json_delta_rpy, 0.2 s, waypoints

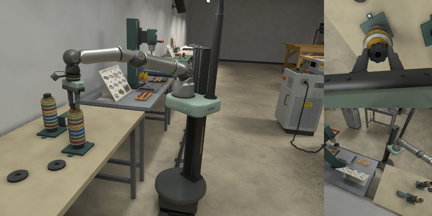R 777 -48 243, 5 -1 -100, 23 -97 2, 38. Base. Camera 1170 996 601, -65 -69 -33, -74 67 3

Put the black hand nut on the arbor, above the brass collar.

{"arm": {"position": {"x": -0.9, "y": 0.5, "z": 0.1}, "grip": 0.47}}
